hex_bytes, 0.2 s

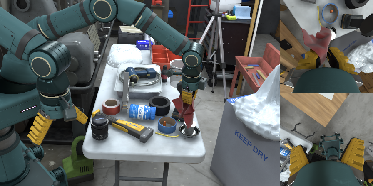R -181 447 554, 0 100 0, -72 0 -70, 87. L 217 562 930, 9 99 15, 51 -17 84, 0. Camera 772, 2 51 86, 100 -4 0

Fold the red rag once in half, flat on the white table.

80080080080080080000A800800800800800800FFF
